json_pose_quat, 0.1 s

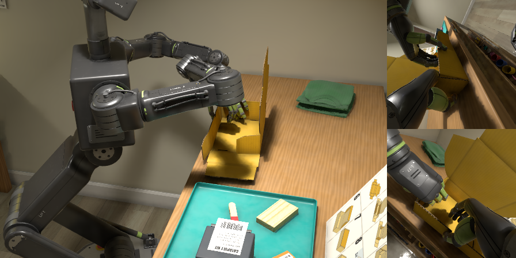R 406 42 904, 3 1 -100, 97 -22 2, 36, tips 15 20 125, 21 72 126, 4 72 125, -13 72 122, -27 74 110. L 488 124 859, 46 -28 -85, 31 94 -14, 5, tips 17 -42 121, 21 -61 125, 3 -63 126, -12 -101 123, -27 -66 110. Base. Camera 67 -1422 1732, 14 85 -50, 98 -17 -2
{"right": {"position": [0.406, 0.042, 0.904], "rotation": [0.005, 0.782, 0.624, 0.013], "gripper": 0.036, "thumb": [0.015, 0.020, 0.125], "index": [0.021, 0.072, 0.126], "middle": [0.004, 0.072, 0.125], "ring": [-0.013, 0.072, 0.122], "little": [-0.027, 0.074, 0.110]}, "left": {"position": [0.488, 0.124, 0.859], "rotation": [0.255, 0.135, 0.951, -0.109], "gripper": 0.005, "thumb": [0.017, -0.042, 0.121], "index": [0.021, -0.061, 0.125], "middle": [0.003, -0.063, 0.126], "ring": [-0.012, -0.101, 0.123], "little": [-0.027, -0.066, 0.110]}, "base": [0.000, 0.000, 0.000]}

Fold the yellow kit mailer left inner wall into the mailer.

{"right": {"position": [0.409, 0.042, 0.904], "rotation": [0.005, 0.782, 0.623, 0.013], "gripper": 0.035, "thumb": [0.015, 0.023, 0.124], "middle": [0.004, 0.071, 0.125], "little": [-0.027, 0.073, 0.110]}, "left": {"position": [0.488, 0.126, 0.849], "rotation": [0.254, 0.138, 0.951, -0.108], "gripper": 0.000, "thumb": [0.019, -0.055, 0.116], "index": [0.021, -0.054, 0.123], "middle": [0.003, -0.059, 0.124], "ring": [-0.012, -0.100, 0.123], "little": [-0.027, -0.065, 0.109]}}
